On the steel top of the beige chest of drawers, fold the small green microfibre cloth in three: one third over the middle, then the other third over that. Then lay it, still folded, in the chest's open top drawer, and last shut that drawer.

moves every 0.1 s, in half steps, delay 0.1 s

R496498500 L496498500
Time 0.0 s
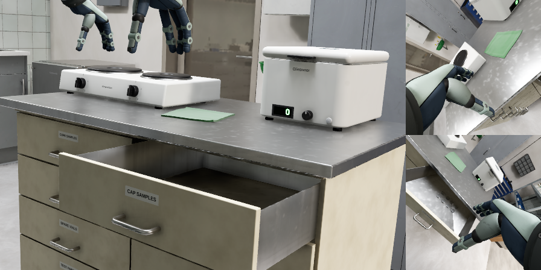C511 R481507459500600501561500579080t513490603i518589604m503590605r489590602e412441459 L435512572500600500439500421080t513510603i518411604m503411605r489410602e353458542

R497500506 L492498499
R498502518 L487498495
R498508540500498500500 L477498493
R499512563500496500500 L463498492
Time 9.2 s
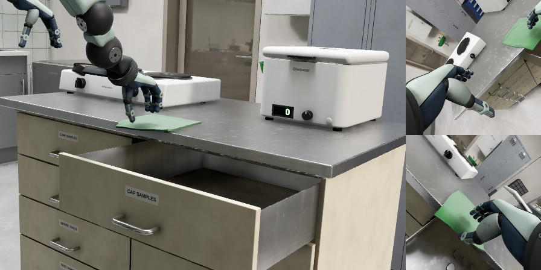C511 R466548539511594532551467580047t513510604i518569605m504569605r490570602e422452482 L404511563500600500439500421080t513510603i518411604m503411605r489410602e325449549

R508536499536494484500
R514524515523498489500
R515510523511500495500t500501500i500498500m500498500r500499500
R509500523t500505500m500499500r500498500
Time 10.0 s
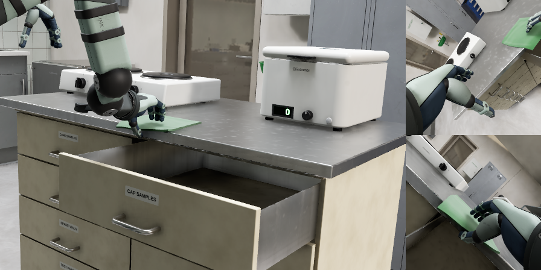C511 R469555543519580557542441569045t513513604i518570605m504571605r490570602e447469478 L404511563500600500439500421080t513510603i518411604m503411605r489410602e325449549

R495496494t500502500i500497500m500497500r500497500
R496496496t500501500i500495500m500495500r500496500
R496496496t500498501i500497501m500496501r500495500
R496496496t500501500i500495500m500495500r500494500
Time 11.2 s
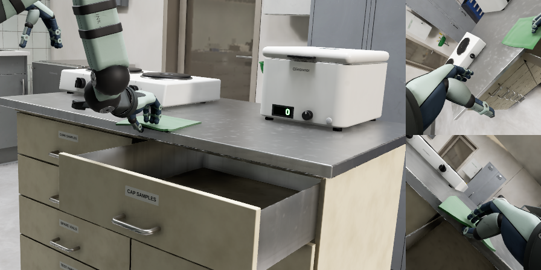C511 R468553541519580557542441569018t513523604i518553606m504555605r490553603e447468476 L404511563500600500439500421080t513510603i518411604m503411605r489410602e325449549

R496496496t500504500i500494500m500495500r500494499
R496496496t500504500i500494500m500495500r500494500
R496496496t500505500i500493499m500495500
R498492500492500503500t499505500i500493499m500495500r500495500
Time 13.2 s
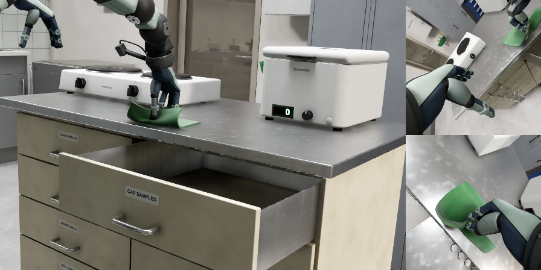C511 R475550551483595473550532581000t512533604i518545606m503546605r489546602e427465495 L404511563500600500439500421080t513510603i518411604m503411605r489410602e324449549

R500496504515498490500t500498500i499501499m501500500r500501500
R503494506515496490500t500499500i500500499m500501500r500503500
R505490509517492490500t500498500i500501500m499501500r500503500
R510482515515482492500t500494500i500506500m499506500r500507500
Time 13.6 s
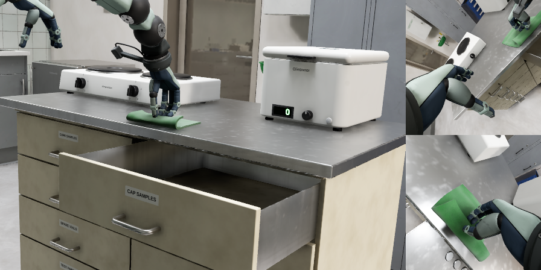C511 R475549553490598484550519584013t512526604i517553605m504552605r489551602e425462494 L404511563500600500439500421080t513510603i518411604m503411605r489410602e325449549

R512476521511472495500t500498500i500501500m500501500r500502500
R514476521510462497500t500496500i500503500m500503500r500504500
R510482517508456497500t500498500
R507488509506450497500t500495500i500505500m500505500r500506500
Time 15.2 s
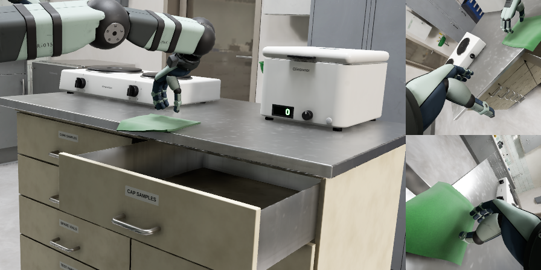C511 R480546560506600507424500565043t512512604i518567605m503567605r489568602e455499488 L405511563500600500439500421080t513510603i518411604m503411605r489410602e324449549

hold
R496498498
hold
hold
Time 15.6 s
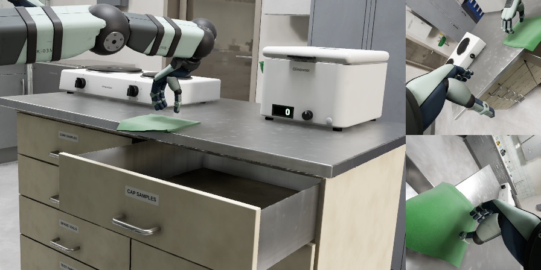C511 R480546560506599509421499561043t512512604i518567605m503567605r489568602e455501489 L404511563500600500439500421080t513510603i518411604m503411605r489410602e324449549

hold
hold
R494496499500500498500
hold
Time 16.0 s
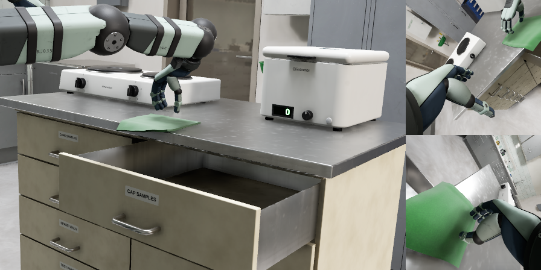C511 R480546560506599509421499561043t512512604i518567605m503567605r489568602e455501489 L404511563500600500439500421080t513510603i518411604m503411605r489410602e324449549

hold
R494498497
hold
hold
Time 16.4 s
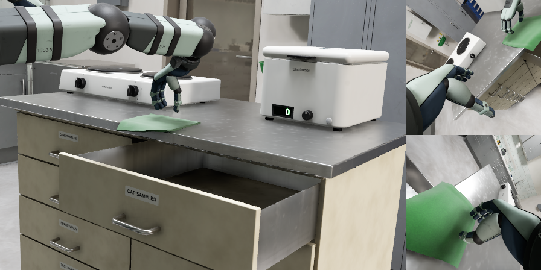C511 R480545560506599508421500561043t512512604i518567605m503567605r489568602e454500489 L404511563500600500439500421080t513510603i518411604m503411605r489410602e324449549

R493498495500508500500
R493498491500516502500
R488494485498524504500e499474492
R484494482498532504500e488450499
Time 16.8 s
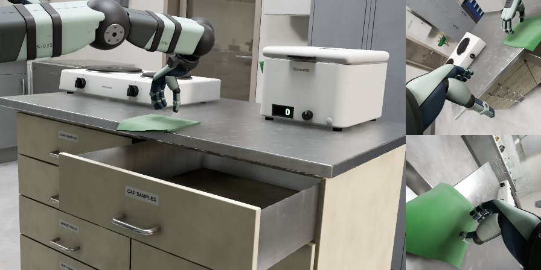C511 R479545559506599508424499565043t512512604i518567605m503567605r489568602e455498488 L404511563500600500439500421080t513510603i518411604m503411605r489410602e324449549

R482492480499538506500e468414504
R483488474499546508500e450394504
R484488468499554508500t500497500i500502500m500502500r500502500e442398500
R484490466501556508500
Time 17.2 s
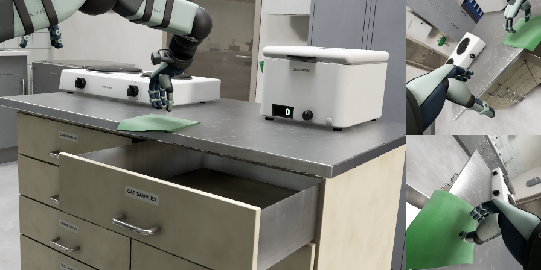C511 R476544555503600505446497584043t512512604i518567605m503567605r489568602e448480488 L404511563500600500439500421080t513510603i518411604m503411605r489410602e324449549

R482494468505554508500
R482500468511552507500
R482504468517552504500
R480506468521552504500
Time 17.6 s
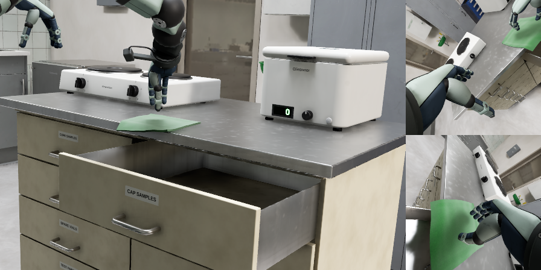C511 R473543549499600509484491598047t512509604i518569605m503569605r489570602e435463487 L404511563500600500439500421080t513510603i518411604m503411605r489410602e325449549

R479506470522550502500t501498500i500502500m500502500r500502500
R479506470522548502500t501496500i500504500m500504500r500504500
R479508472522546502500m500504500
R481510476520538502500
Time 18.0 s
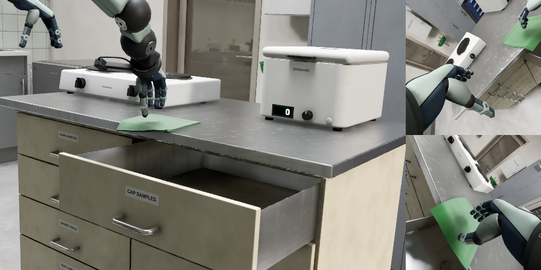C511 R470544542503597524521476595051t513507604i518571605m503571605r489571602e426455484 L404511563500600500439500421080t513510603i518411604m503411605r489410602e325449549

R486512479520530500500t500499500i500501500
R490514481520522498500
R490518485520514496500
R491526491523508493500
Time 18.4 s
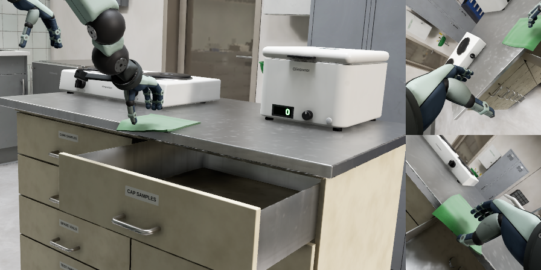C511 R467547538511592537543462582055t513505604i518573605m503573605r489574602e425454483 L404511563500600500439500421080t513510603i518411604m503411605r489410602e325449549

R496530498525506493500
R503532506525502493500
R510528513521500492500
R514516519513500494500
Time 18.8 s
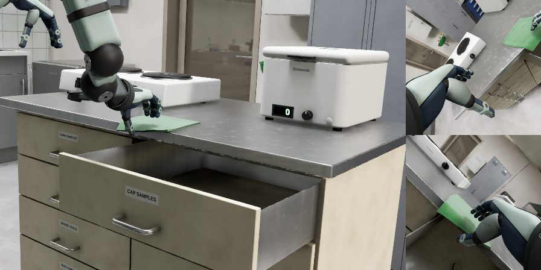C511 R467553539517583553544445571056t513505604i518573605m503573605r489574602e443467482 L404511563500600500439500421080t513510603i518411604m503411605r489410602e325449549

R513504523506500497500
R506498519
R503498512
hold
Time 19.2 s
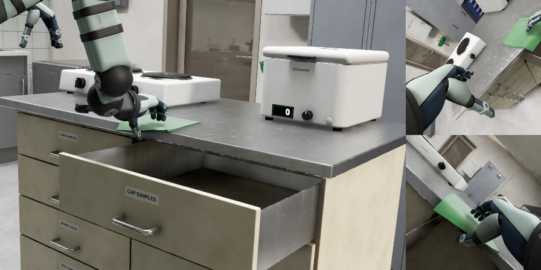C511 R470555543519580557543441568056t513505604i518573605m503573605r489574602e444469483 L404511563500600500439500421080t513510603i518411604m503411605r489410602e325449549

hold
hold
hold
hold
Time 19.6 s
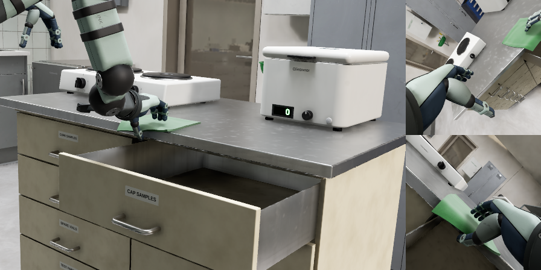C511 R471555543519580557543441569056t513505604i518573605m503573605r489574602e443469483 L404511563500600500439500421080t513510603i518411604m503411605r489410602e325449549

hold
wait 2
R500500500
R500500502t500502500i500498500m500498500r500498500
R500498502t500505500i500497500m500499500r500495500
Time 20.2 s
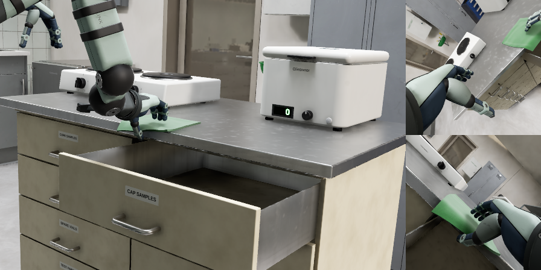C511 R471555544519580557543441568056t513505604i518573605m503573605r489574602e443469483 L404511563500600500439500421080t513510603i518411604m503411605r489410602e325449549

Rt500511500i500494500m500497500r500494500
R498496498t500503500i500497500r500498500
R498496496t500504500i500497500r500498500
R496494496t500506500i500495500m500497500r500495500
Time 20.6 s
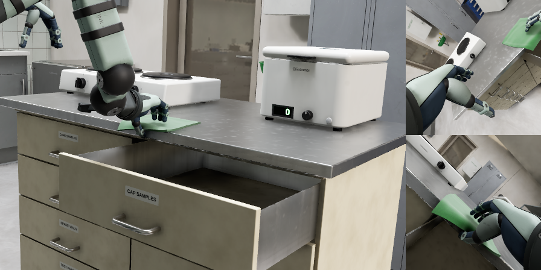C511 R471555544519580557543441569045t513512604i518568605m503571605r489569602e443469483 L404511563500600500439500421080t513510603i518411604m503411605r489410602e325449549

R495496494t500508500m500497500
R495496494t500509499i500494500m500496500r500495500
R495496494t500506499m500496500r500496500
R496494496t500505499i500496499m500496499r500495500
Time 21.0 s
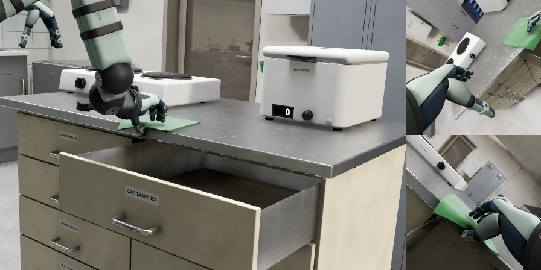C511 R470554543519580557543441569036t513517604i518563605m503568605r489564602e443468483 L404511563500600500439500421080t513510603i518411604m503411605r489410602e325449549

R496494496t500504499i500497499m500496499
R496494496t500504500i500497500m500497500r500496500
R496494496m500498500
R495496494t500503500i500498500m500498500r500498500e496500504
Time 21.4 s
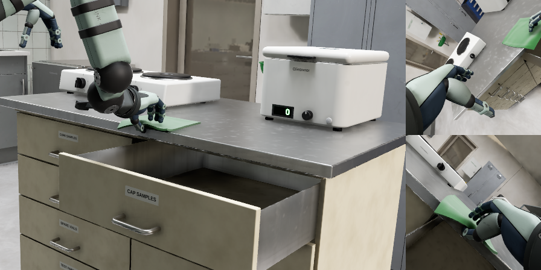C511 R470553542519580557543441569027t513521604i518559604m503563605r489559602e443468482 L404511563500600500439500421080t513510603i518411604m503411605r489410602e325449549

R495496494t500504499i500497500m500497500r500498500
R495496494t500504499i500497500m500497500r500498500
Rt500505499i500497500m500497500r500498500
R495496494t499496501i500501500m500500501r500498500
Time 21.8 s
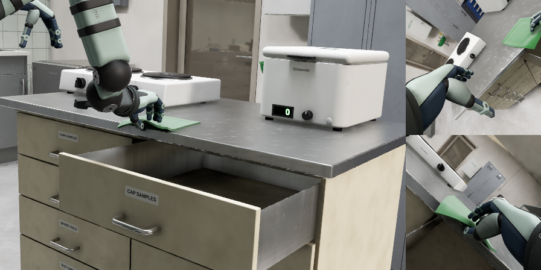C511 R470552542519580557543441569020t513525603i518556605m503560605r489556602e442467482 L404511563500600500439500421080t513510603i518411604m503411605r489410602e325449549

R495494494t499499502i500498501m500497501r500495500
Rt499500501i500497500m500496500r500495500
R496496496i500496500m500494499r500494500
R496494500494500503500t500505500i500495500m500494500r500494500
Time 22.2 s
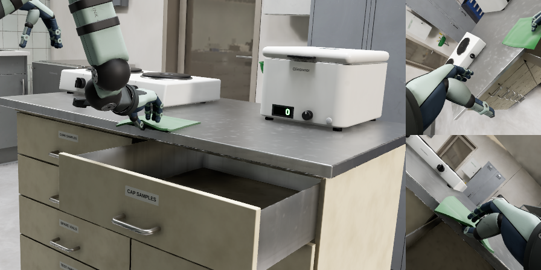C511 R469552541519580557543441568018t512525604i518554605m503557606r489552602e442466482 L404511563500600500439500421080t513510603i518411604m503411605r489410602e325449549

R498488504487500506500i500496500m500495500r500494500
R501480508475502509500t500504500i500496500m500495500r500494500
R505474511467504512500t500504500i500495500m500495500r500494500
R507474509471506511500t500504500i500495500m500495500r500494500
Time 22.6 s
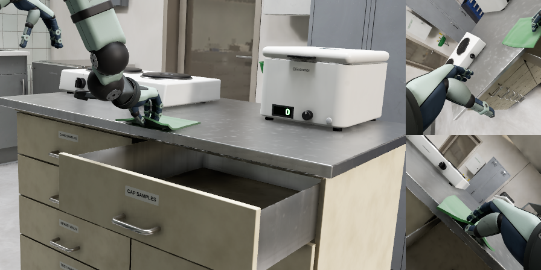C511 R469550542515586548545450574008t512529604i518549605m503551605r489545603e433460484 L405511563500600500439500421080t513510603i518411604m503411605r489410602e325449549

R505480506479506508500t500504500i500495500m500495500r500495499
R502490502489502505500t500505500i500494500m500495500
Rt500506500i500494499m500495500
Rt500507500i500493499m500494500
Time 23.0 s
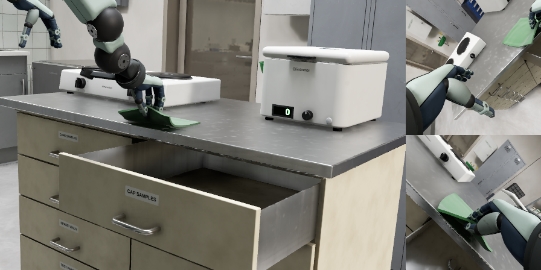C511 R470547543510594533550466580000t512532605i518545606m503544606r489538602e421454486 L404511563500600500439500421080t513510603i518411604m503411605r489410602e325449549

R498498498500500498500t500505499m500494499
Rt502521493i498488496m501494497
Rt504537483i497480490m501489493
Rt506546475i496475486m502486492
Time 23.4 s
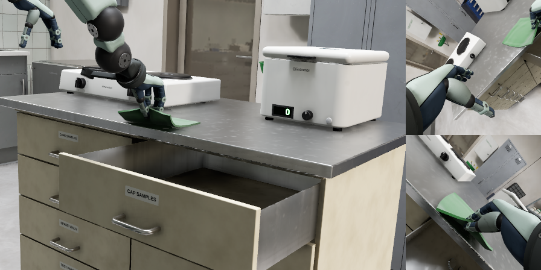C511 R470547543511594533550466580000t512531606i518543606m503542606r489538602e421454486 L404511563500600500439500421080t513510603i518411604m503411605r489410602e325449549

hold
Rt506543475
hold
hold
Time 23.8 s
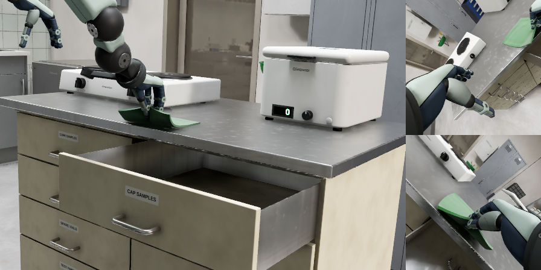C511 R470547543511594533550466580000t513534606i519543606m503541606r489538602e421454486 L404511563500600500439500421080t513510603i518411604m503411605r489410602e325449549

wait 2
R500498502494500503500
R503496506485500506500
R503492512473502509500
R506490515463502512500
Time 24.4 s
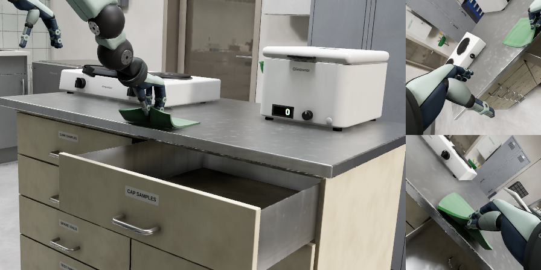C511 R471547543509596528550471582000t513534606i519543606m502541606r489538602e419454487 L404511563500600500439500421080t513510603i518411604m503411605r489410602e325449549

R508492517458502517500
R510498519454502519500
R510506519454502523500
R510510519458500523500
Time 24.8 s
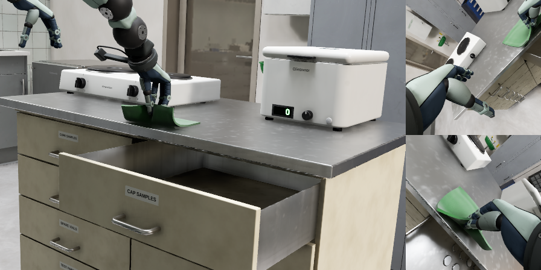C511 R472546546498600498553503585000t513535606i519543606m502541606r489538602e416456492 L404511563500600500439500421080t513510603i518411604m503411605r489410602e325449549

R512512517466500520500
R510512515475500515500
R507510511485500510500
R503506508492500505500
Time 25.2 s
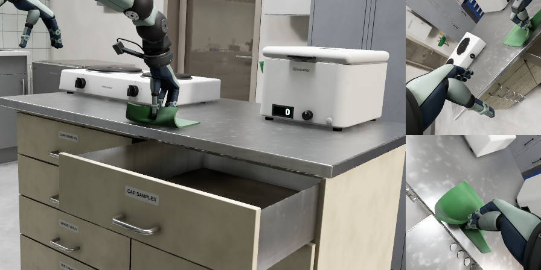C511 R475549550483595473550532580000t513535606i519543606m502541606r489538602e424465497 L404511563500600500439500421080t513510603i518411604m503411605r489410602e325449549

R500502502
hold
R498498498500500500500
hold
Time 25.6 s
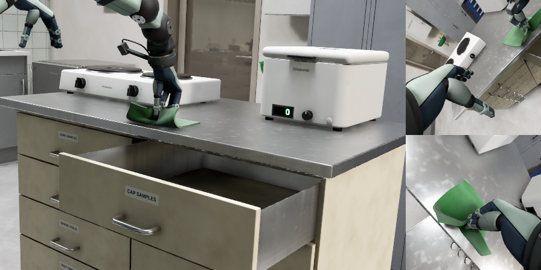C511 R475549551481593470550536579000t513535606i519543606m502541606r489538602e426467498 L404511563500600500439500421080t513510603i518411604m503411605r489410602e324449549

hold
R500500502496502502500
R501498506492504505500
R503498510489504507500
